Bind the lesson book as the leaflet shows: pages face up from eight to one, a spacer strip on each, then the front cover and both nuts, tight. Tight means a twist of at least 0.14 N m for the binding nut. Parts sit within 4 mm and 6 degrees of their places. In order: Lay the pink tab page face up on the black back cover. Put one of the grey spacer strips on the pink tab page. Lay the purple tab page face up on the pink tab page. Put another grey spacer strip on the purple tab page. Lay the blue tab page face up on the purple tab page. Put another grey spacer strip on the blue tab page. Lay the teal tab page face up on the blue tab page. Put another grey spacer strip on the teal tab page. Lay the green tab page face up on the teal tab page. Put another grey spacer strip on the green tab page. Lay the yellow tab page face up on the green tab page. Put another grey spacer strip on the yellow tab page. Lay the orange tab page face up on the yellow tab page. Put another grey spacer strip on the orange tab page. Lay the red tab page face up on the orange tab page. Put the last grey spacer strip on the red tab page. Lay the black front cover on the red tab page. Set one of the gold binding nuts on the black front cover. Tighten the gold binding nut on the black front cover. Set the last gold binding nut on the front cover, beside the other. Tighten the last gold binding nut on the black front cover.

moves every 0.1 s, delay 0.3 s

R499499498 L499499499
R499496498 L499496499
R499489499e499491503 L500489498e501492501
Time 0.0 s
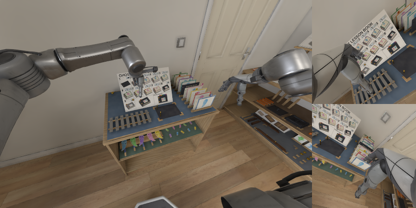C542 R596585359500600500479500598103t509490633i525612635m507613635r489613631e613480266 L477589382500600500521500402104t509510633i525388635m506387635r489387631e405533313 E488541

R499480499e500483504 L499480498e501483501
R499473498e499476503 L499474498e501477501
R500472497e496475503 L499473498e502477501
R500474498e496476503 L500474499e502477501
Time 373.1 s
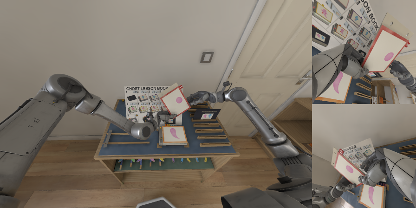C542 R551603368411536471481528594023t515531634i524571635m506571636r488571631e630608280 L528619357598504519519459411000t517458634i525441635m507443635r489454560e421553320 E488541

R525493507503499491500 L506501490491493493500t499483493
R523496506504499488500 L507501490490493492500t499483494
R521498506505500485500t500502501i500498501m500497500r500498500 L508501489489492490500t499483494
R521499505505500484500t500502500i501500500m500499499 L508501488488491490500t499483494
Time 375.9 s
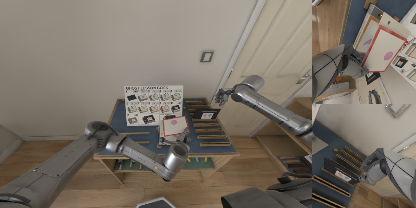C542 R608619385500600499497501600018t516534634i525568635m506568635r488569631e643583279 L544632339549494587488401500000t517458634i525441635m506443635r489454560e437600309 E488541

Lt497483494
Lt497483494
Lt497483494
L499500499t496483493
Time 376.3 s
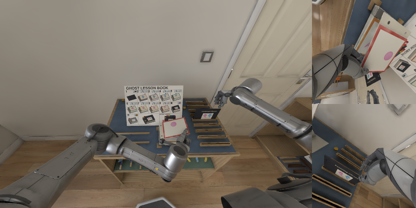C542 R608623385500600499497501600018t516534634i525568635m506568635r488569631e642584279 L544635339547496588486401502000t517458634i525441635m506443635r489454560e437602308 E488541

L499503499500501501500t496483493
L499506500500501502500t496483493
L498507500501501502500t496483494
L498506499501501502500t496483494
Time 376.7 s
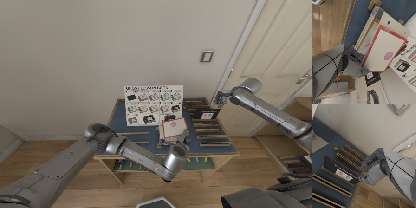C542 R608623385500600499497501600018t516534634i525568635m506568635r488569631e642584279 L544635339547496588486401502000t517458634i525441635m506443635r489454560e437602308 E488541

L499505499t496483494
L500503499t496483493
L500503498t496483493
Lt496483493
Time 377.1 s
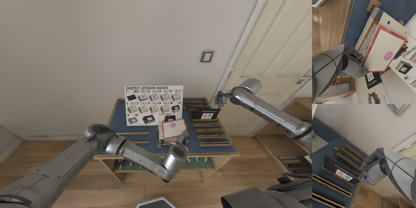C542 R608623385500600499497501600018t516534634i525568635m506568635r488569631e642584279 L544638339549496587489401502000t517458634i525441635m506443635r489454560e437602307 E488541

L499500499t496484494
Lt495484494
Lt495484494
Lt495484494
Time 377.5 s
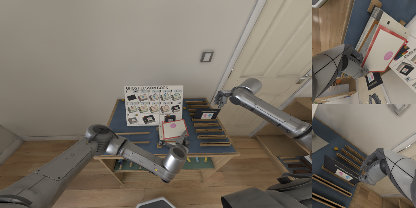C542 R608623385500600499497501600018t516534634i525568635m506568635r488569631e642584279 L544639339549496587489401502000t517458634i525441635m506443635r489454560e437603307 E488541

L498499499t495484494
L498500498t495484494
L498501498t495484493
L498502498t495484493
L498502499t495484494
L499503499t495484494
